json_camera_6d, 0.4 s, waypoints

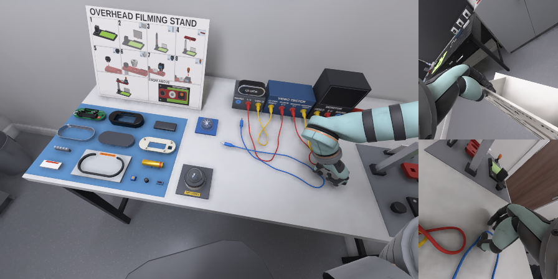R 357 120 568, -2 54 84, 79 52 -32, 11, tips 15 23 91, 14 56 92, 6 36 63. L -585 657 187, -3 58 82, 97 -18 16, 0, tips -2 -44 99, 17 -34 99, 4 -49 106. Base. Head -14 46. Camera 1322, 4 -58 -82
{"right": {"position": [0.357, 0.120, 0.568], "rotation": [0.611, -0.659, 0.439, 0.791, 0.519, -0.323], "gripper": 0.011, "thumb": [0.015, 0.023, 0.091], "index": [0.014, 0.056, 0.092], "middle": [0.006, 0.036, 0.063]}, "left": {"position": [-0.585, 0.657, 0.187], "rotation": [-0.239, -0.798, 0.553, 0.971, -0.179, 0.161], "gripper": 0.000, "thumb": [-0.002, -0.044, 0.099], "index": [0.017, -0.034, 0.099], "middle": [0.004, -0.049, 0.106]}, "base": [0.000, 0.000, 0.000], "head": [-0.250, 0.798]}

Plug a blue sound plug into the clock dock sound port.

{"right": {"position": [0.238, 0.016, 0.593], "rotation": [0.451, -0.774, 0.444, 0.893, 0.388, -0.229], "gripper": 0.011, "thumb": [0.015, 0.023, 0.091], "index": [0.014, 0.056, 0.092], "middle": [0.006, 0.036, 0.063]}, "left": {"position": [-0.585, 0.656, 0.187], "rotation": [-0.239, -0.797, 0.555, 0.971, -0.179, 0.160], "gripper": 0.000, "thumb": [0.015, -0.065, 0.087], "index": [0.017, -0.031, 0.097], "middle": [0.004, -0.037, 0.099]}, "base": [0.000, 0.000, 0.000], "head": [-0.249, 0.798]}
